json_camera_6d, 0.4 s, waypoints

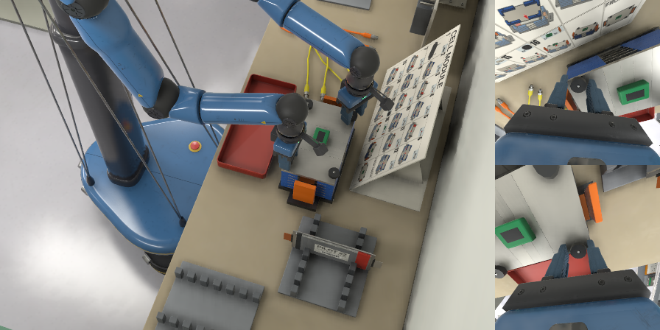R 105 -17 1784, 2 49 87, -44 79 -43, 37. L 278 -134 1846, 1 49 87, -79 54 -29, 37. Base. Camera 1677, -2 -48 -87
{"right": {"position": [0.105, -0.017, 1.784], "rotation": [0.899, 0.375, -0.227, -0.438, 0.789, -0.430], "gripper": 0.037}, "left": {"position": [0.278, -0.134, 1.846], "rotation": [0.607, 0.690, -0.393, -0.794, 0.536, -0.286], "gripper": 0.037}, "base": [0.000, 0.000, 0.000]}

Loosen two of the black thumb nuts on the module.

{"right": {"position": [0.104, -0.017, 1.784], "rotation": [0.655, 0.655, -0.377, -0.755, 0.579, -0.308], "gripper": 0.037}, "left": {"position": [0.278, -0.133, 1.845], "rotation": [0.247, 0.846, -0.473, -0.969, 0.222, -0.109], "gripper": 0.037}, "base": [0.000, 0.000, 0.000]}
